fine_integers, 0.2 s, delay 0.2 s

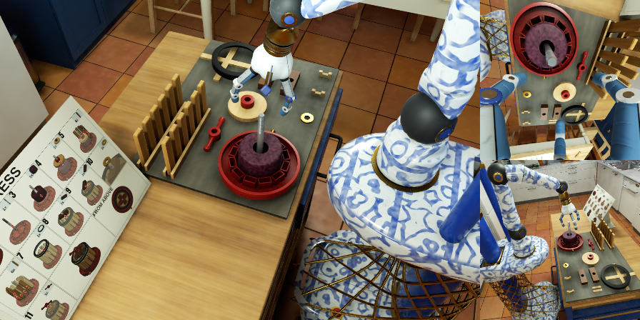R 421 31 231, 19 -7 -98, 91 -35 21, 113, tips 0 -65 146, 56 32 147, -56 33 147. Base. Camera 205 748 938, 22 -58 -79, -94 -35 0
42091,3062,23059,24416,16860,1809,11323,0,-6484,14647,5556,3244,14689,-5589,3251,14682,0,0,0

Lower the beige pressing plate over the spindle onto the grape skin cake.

47550,-6096,21002,25416,17515,616,8482,0,-5506,14633,4041,2338,14666,-3990,2312,14658,5,-2,0
